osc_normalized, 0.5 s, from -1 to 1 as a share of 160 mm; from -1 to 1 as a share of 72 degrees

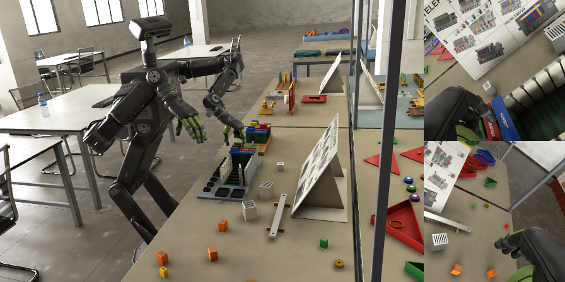R 380 -452 338, 0 0 -100, 94 -34 0, 96, tips 15 -12 123, 21 106 124, 4 106 125, -13 107 122, -28 104 102. L 414 -45 140, -3 0 -100, -100 -1 3, 37, tips 15 -10 124, 15 -80 125, 6 -44 68, -10 -42 59, -22 -40 54. Base. Camera 855 -1504 756, -33 87 -36, 94 32 -10

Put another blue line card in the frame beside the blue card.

[0.001, 0.005, 0.002, 0.000, 0.000, 0.000, -1.00, 0.000, 0.000, 0.000, 0.000, 0.000, 0.000, 0.000, 0.000, 0.000, 0.000, 0.000, 0.000, 0.000, 0.000, 0.000, 0.002, 0.660, 0.041, 0.000, 0.000, 0.000, 0.27, 0.000, 0.000, 0.000, 0.000, 0.000, 0.000, 0.000, 0.006, 0.028, 0.001, 0.008, 0.035, 0.007, 0.011, 0.029, 0.000, 0.000, 0.000]
